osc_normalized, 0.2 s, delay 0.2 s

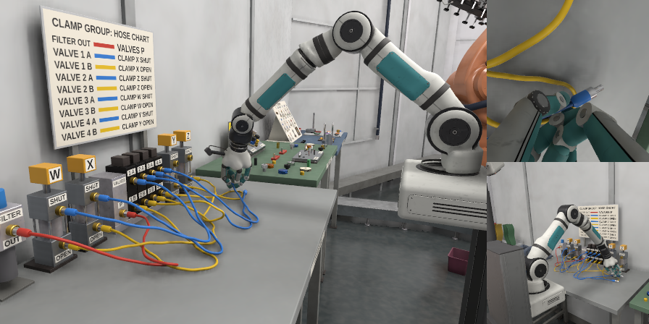R 708 -52 38, 27 -27 -93, -54 -84 9, 17, tips 0 -10 148, -20 6 93, 17 23 146, -6 9 147, 13 4 124. Base. Camera 160 1069 393, 40 -89 -22, -91 -41 1

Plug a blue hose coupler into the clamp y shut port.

[-0.005, 0.000, 0.004, 0.000, 0.000, 0.000, 0.97, 0.000, 0.000, 0.000, 0.000, 0.000, 0.000, 0.000, 0.000, 0.000, 0.000, 0.000, 0.000, 0.000, 0.000, 0.000, 0.000, 0.000, 0.000]
